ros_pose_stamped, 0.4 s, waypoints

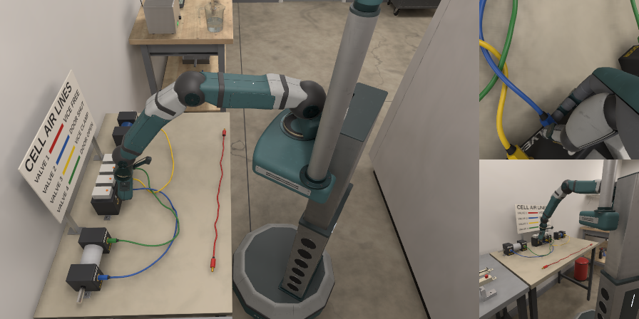R 591 354 53, 59 -31 -75, -42 68 -61, 0, tips 17 37 124, 16 60 125, 6 45 63. Base. Camera -170 784 1107, 33 -57 -75, -86 -52 1
pose: {position: {x: 0.5905, y: 0.3538, z: 0.0531}, orientation: {x: -0.308, y: 0.883, z: -0.258, w: 0.242}}
gripper: {position: 0.0004}
thumb: {thumb_x: 0.0166, thumb_y: 0.0373, thumb_z: 0.1240}
index: {index_x: 0.0159, index_y: 0.0604, index_z: 0.1245}
middle: {middle_x: 0.0061, middle_y: 0.0449, middle_z: 0.0626}
base: {forward: 0.0000, left: 0.0000, turn_left: 0.000}

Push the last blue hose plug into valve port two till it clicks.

pose: {position: {x: 0.6022, y: 0.3636, z: 0.0596}, orientation: {x: -0.306, y: 0.883, z: -0.257, w: 0.246}}
thumb: {thumb_x: 0.0206, thumb_y: 0.0786, thumb_z: 0.0993}
index: {index_x: 0.0248, index_y: 0.0206, index_z: 0.0997}
middle: {middle_x: 0.0060, middle_y: 0.0449, middle_z: 0.0624}
base: {forward: -0.0001, left: 0.0000, turn_left: 0.001}
